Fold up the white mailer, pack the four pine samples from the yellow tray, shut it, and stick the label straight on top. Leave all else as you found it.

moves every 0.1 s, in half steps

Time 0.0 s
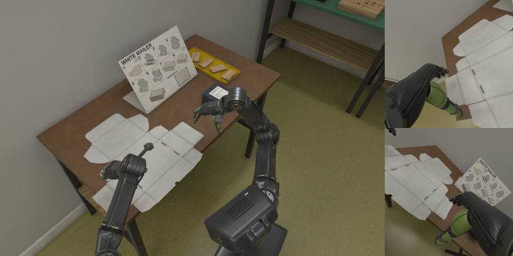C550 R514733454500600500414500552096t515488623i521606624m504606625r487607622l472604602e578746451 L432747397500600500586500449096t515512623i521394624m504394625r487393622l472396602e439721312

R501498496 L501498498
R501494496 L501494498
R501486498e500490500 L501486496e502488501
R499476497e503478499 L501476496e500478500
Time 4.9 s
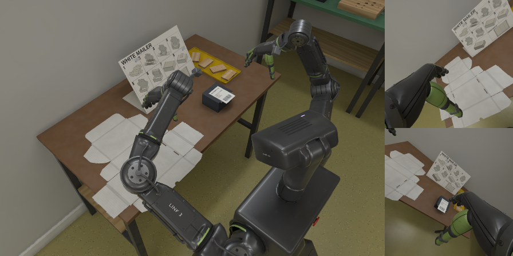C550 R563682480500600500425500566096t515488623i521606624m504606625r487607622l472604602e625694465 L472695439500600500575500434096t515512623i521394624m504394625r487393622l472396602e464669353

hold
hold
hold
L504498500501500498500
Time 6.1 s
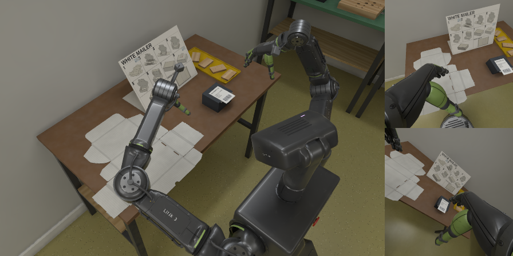C550 R562682480500600500425500566096t515488623i521606624m504606625r487607622l472604602e625694465 L484701446553581523576465446096t515512623i521394624m504394625r487393622l472396602e458678350

L531490527516460401500e478550485
L518476526512456394500e478550483
L499466525506450383500e479558481
L476458525501446372500e479562475
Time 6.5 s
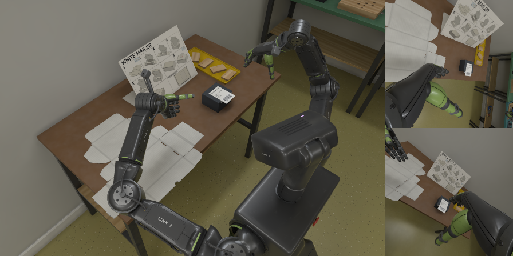C550 R562681480500600500425500566096t515488623i521606624m504606625r487607622l472604602e625694465 L489695454583521552544419462096t515512623i521394624m504394625r487393622l472396602e454689346

L447458523495444366500e482564470
L415462517490442357500e483566470
L385476510487444354500e487566467
L361494499486448351500e490568464
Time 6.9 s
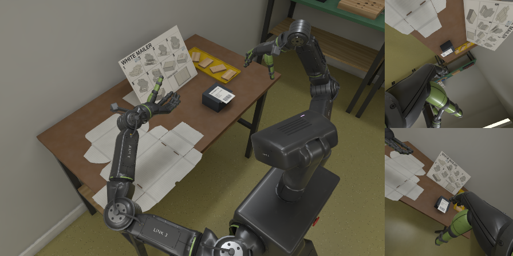C550 R562681480500600500425500566096t515488623i521606624m504606625r487607622l472604602e625694465 L471685460537456582461413471096t515512623i521394624m504394625r487393622l472396602e450702339

L344520488486450349500e493564463
L334546476487452348500e495562462
L332570462490454351500e498558459
L342594449492456356500
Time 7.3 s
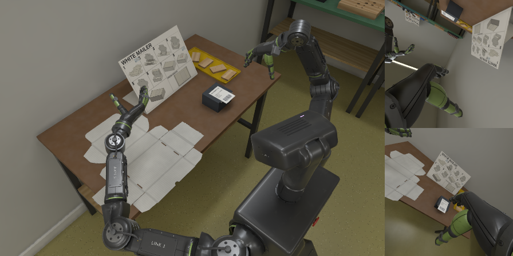C550 R562681479500600500425500566096t515488623i521606624m504606625r487607622l472604602e625694465 L433695456457471585413488452096t515512623i521394624m504394625r487393622l472396602e448715330

L356610439497458362500
R501498496 L373620433502458370500
L393624427505458380500
L411624424507460390500
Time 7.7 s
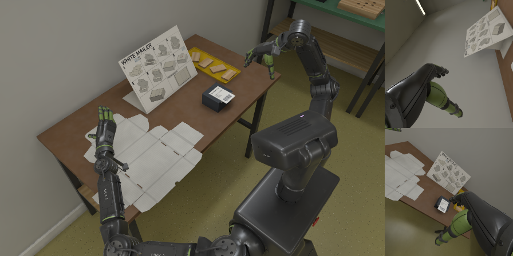C550 R562681479500600500425500566096t515488623i521606624m504606625r487607622l472604602e625694465 L403723442432531566458558430096t515512623i521394624m504394625r487393622l472396602e449724321

L432616425507462402500
L450606430506464415500
L464590437508466428500e507522475
L476576446507470443500
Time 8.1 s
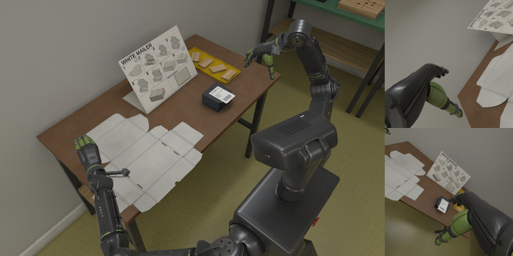C550 R562681479500600500425500566096t515488623i521606624m504606625r487607622l472604602e625694465 L392748427450568553521569431096t515512623i521394624m504394625r487393622l472396602e451730314

L483558455504478455500
L489542466504484467500
L495522479503490482500
L501510492
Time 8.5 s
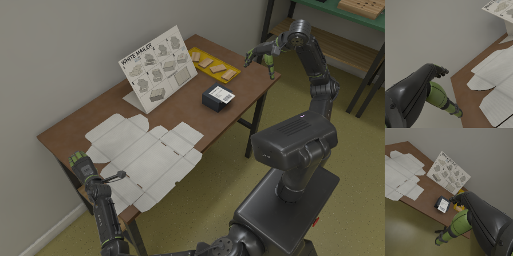C550 R562681479500600500425500566096t515488623i521606624m504606625r487607622l472604602e625694465 L390758420463578550547562437096t515512623i521394624m504394625r487393622l472396602e452733311

L501500496498498499500
hold
L501496498500500500500
hold
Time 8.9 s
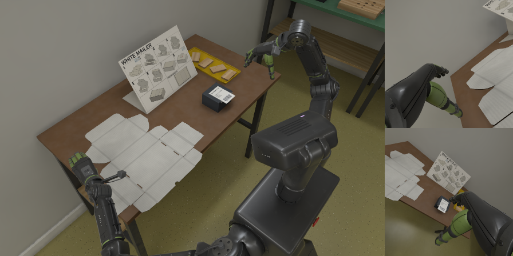C550 R562681479500600500425500566096t515488623i521606624m504606625r487607622l472604602e625694465 L390758419463579549548562437096t515512623i521394624m504394625r487393622l472396602e452733311

R496498500
R482500508500502504500
R463504520501504509500
R442510534500506513500
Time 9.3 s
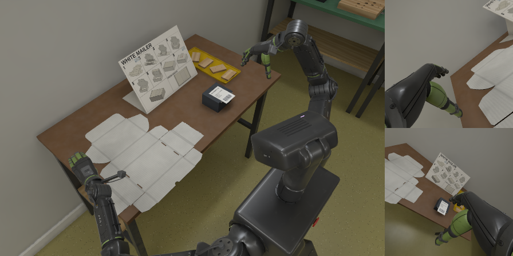C550 R558682482497600500426498567096t515488623i521606624m504606625r487607622l472604602e623694466 L390758419463579549548562437096t515512623i521394624m504394625r487393622l472396602e452733311

R420516547500506517500
R403526560503508520500
R387536568506512524500e455524513
R377548576508512524500e446528512
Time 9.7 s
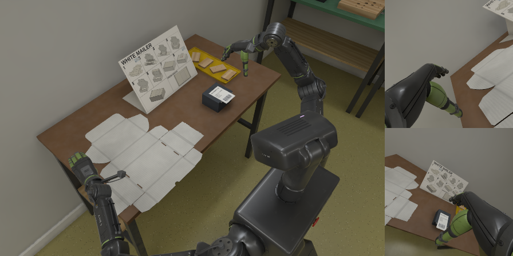C550 R537688495483599501431487572096t515488623i521606624m504606625r487607622l472604602e614698469 L390758419463579549548562437096t515512623i521394624m504394625r487393622l472396602e452733311

R370560577512510524500e441538510
R367576574515510523500e438544506
R368590566519508522500
R373600553523502519500
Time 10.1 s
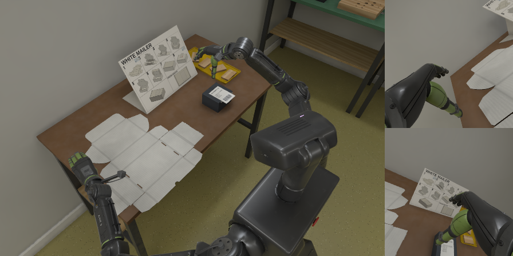C550 R508704512468594512440470574096t515488623i521606624m504606625r487607622l472604602e601707470 L390759419463579549548562437096t515512623i521394624m504394625r487393622l472396602e452733311

R378610535525498518500
R385616516526494516500e444562485
R394618497525488512500e448560480
R404614477524482509500e451560477
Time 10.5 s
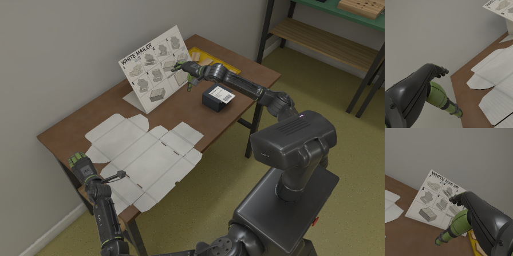C550 R483728517458587526440452564096t515488623i521606624m504606625r487607622l472604602e588720467 L390758419463579549548562437096t515512623i521394624m504394625r487393622l472396602e452733311

R416608462522480508500e456558475
R430600452521478508500e463552473
R445586447515480506500e469544473
R457572450511482504500e474536477
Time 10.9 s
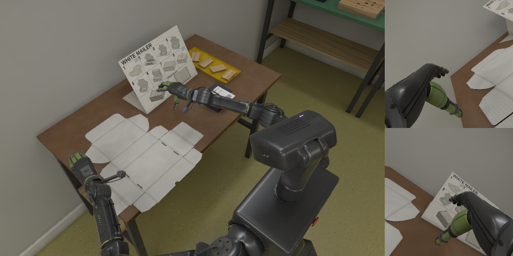C550 R466750508450581530434441546096t515488623i521606624m504606625r487607622l472604602e581731462 L390758419463579549548562437096t515512623i521394624m504394625r487393622l472396602e452732311

R471554459509484504500
R483532472506490502500
R493514485502496501500
hold
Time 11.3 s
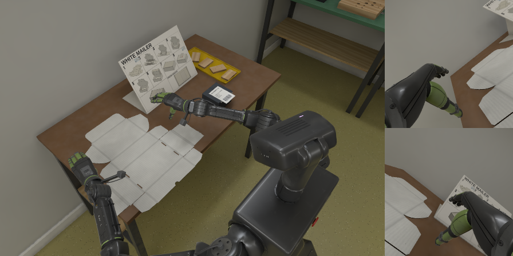C550 R461759502446579530431438538096t515488623i521606624m504606625r487607622l472604602e578736459 L390758419463579549548562437096t515512623i521394624m504394625r487393622l472396602e452733311

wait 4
R505496498
R505494498
hold
hold
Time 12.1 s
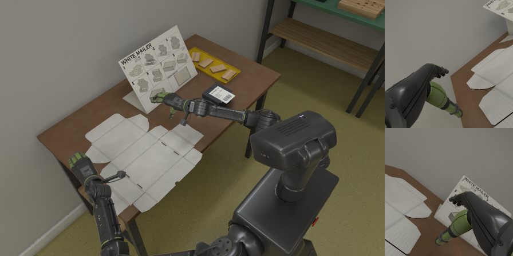C550 R462758502446579530431438538096t515488623i521606624m504606625r487607622l472604602e579736459 L390758419463579549548562437096t515512623i521394624m504394625r487393622l472396602e452733311

hold
R503528499 L503528499
R504556500500498500500 L503556499
R503560497 L503558497
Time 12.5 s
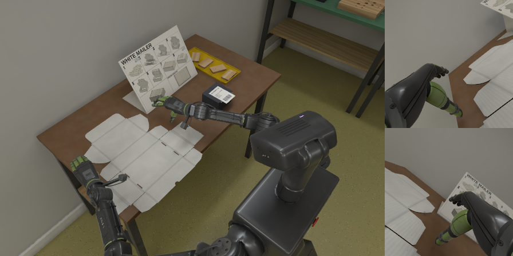C550 R462764502446579529431439538096t515488623i521606624m504606625r487607622l472604602e578738458 L390765419463579549548562437096t515512623i521394624m504394625r487393622l472396602e453736312

R504540495 L504540495
R513520488 L513520488
R524508481 L525506479
R534502477 L533504474
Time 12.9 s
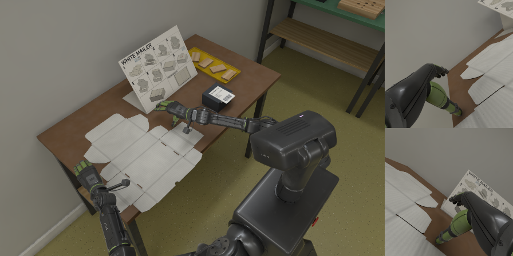C550 R465770499446579529431438538096t515490624i521606624m504606625r487607622l472604602e580743455 L393770416463579549548562437096t515510624i521394624m504394625r487393622l472396602e456741310

R540502472 L541504471t500503499
R545502472t500497499 L548502469t501504499
R550502470 L551500468t501505498
R553500467t500495499 L552500468t501506498e518516458
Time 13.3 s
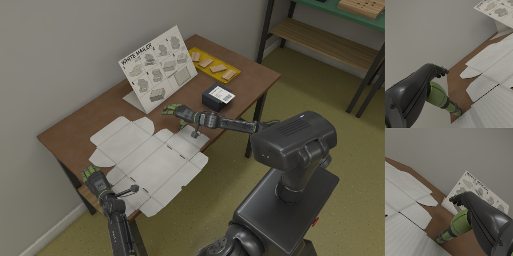C550 R475770493446579529431438538096t515491624i521606624m504606625r487607622l472604602e591747454 L403770410463579549548562437096t515511623i521394624m504394625r487393622l472396602e460745301

R551500466 L551502468t501505498e517512460
R545500470t501495498 L545500470t501505499
R537500475e537502497 L537500475
R523500485 L523500485
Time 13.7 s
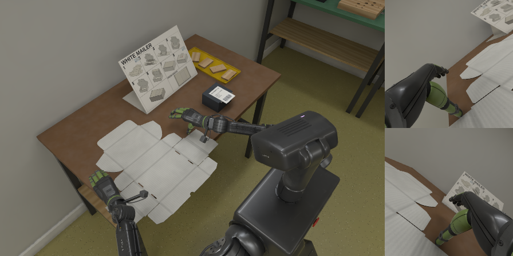C550 R483770488446579529431438538096t515487623i521606624m504606625r487607622l472604602e601748452 L411770405462579549548562438096t515512623i521394624m504394625r487393622l472396602e463748293

R508498495 L508500495
R497486503 L499488502
R493466506500498500500t500499500i500499500m500499500r500499500l500499501 L501472503502500501500t500493501i500505501m500505500r500505500l500503502
R495432507492488499500t500502501 L533454491517500513500t500490502
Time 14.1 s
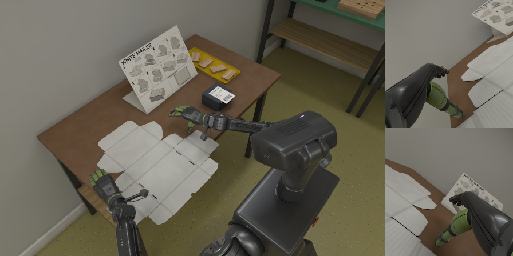C550 R482766488446579527430439537096t516486622i521605624m504606625r487606622l472604603e602746454 L412766405462577550547563439096t516511623i521397625m504396625r488396622l472397603e463747292

R502410507482480496500t499505502r500498500 L571450476528502521500t499489502i500507501m500510500r500510500l500507504
R503418510472488496500t499503501i500499500m500498500 L591466462530506518500t500493501i500506500m500505500r500505500l500504502
R496444511463500495500t500501500i500498501m500499500r500498500l500499500 L593482456524512511500t500494500i500505500m500505500r500505500l500504502
R488468510457512495500t500501500i500499501m500498500r500499500 L593498456521516506500i500504500m500505500r500505500l501503501
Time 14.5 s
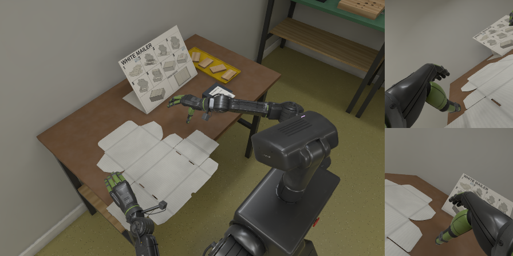C550 R482751490447585506426451546096t515489623i521604625m504604625r488604622l472602603e601728465 L431759398458561566536579450081t515500624i521405625m504403625r488403622l472402606e479759282

R486480510455520494500t500502501i500498501m500498500r500499500l500499500 L592502455520516503500t500496500m500502500r500507500l501505502
R489486507453524493500i500499500l501498501 L594502454519516505500t500480500i500511501m500507500
R491486507453524493500i500499500r500499500l501498502 L594498454519516505500t500495500i500505500m500505500r500505500l500505502
R491486507453524493500 L594498454519518505500t500499500m500505500
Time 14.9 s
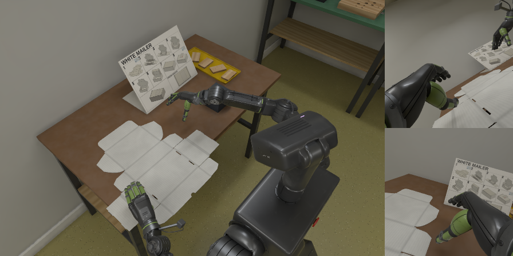C550 R479749491451586484435476572094t515491624i521599626m504603625r488603622l473601604e594726466 L451760388465550579528586458063t515489625i521412626m504410625r488410622l473408608e501765272

R488488508455524494500t500501500i500503499r500499500l500501500e464486504 L593498456519518505500t500497500i500501500m500503500r500504500l500504501
R488490508455524494500i500503499m500499500 L595500459519516505500t501484499i500507500m500505500
R488490510453524493500i500504499r500499500l499501500 L596506461521516506500t500498500i500501500m500501500r500503500l500503501e621500490
R488490510455524494500t500506501i500502499m500498500 L594520465520512510500t500490499i500507500m500506500e628496507
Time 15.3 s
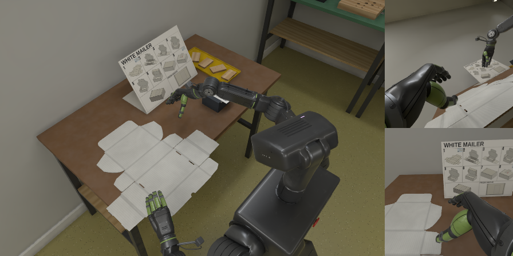C550 R477747492450580466447503585093t515492624i521599626m504602625r488602622l472602604e586723466 L468760381472538588520592467051t516481624i521416626m504414625r488413622l473411609e525766267

R486492508456524492500t500501500r500499500l500499501 L593536469518508513500t499510500i500499500m500502500e622492516
R487492506456524492500t500505501m500498500r500499500 L590550476518504515500r500501500l500501500e595488514
R489490507455524494500t500499500m500499500r500499500 L581560484517502517500t500509500e552490509
R489490507455524494500t500499500i500499500r500499500 L549574501510502512500e503506510
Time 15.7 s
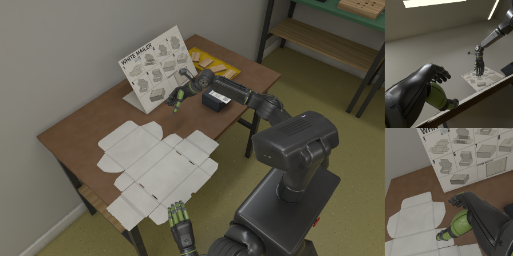C550 R474745494446566448465538586090t515496625i521601625m504600625r488601622l472599605e578720465 L489771376471522593508598479060t515490624i521415626m504416625r488415622l473413609e545764270

R489492507453524493500t500499500i500499500r500498500 L520580516505502504500e466518515
R487492506453524493500t500499500i500499500m500499500r500499500l500501500 L503552514502500501500e468516511
R487492506458522493500
R495496502476512495500 L501500498
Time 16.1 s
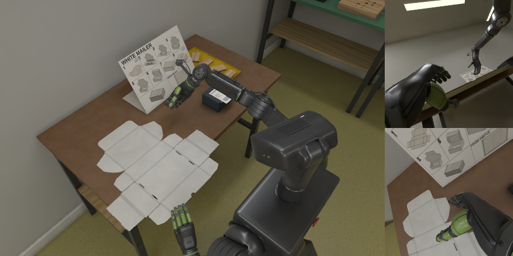C550 R471744495439550438481566573090t515494625i521599625m504599625r488600622l472599605e568717464 L489780379470520593507598481060t515491624i521415626m504416625r488415622l473413609e541766272

R501494498492504499500
hold
hold
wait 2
R501498498
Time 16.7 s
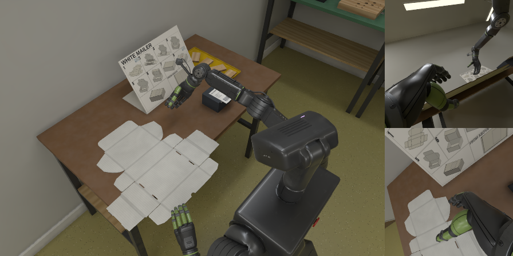C550 R471743495439550438482567572090t515494625i521599625m504599625r488600622l472600605e567716463 L489780379471521593507598480060t515491624i521415626m504416625r488415622l473413609e541766272

R501500498 L501498496
hold
R499498497
hold
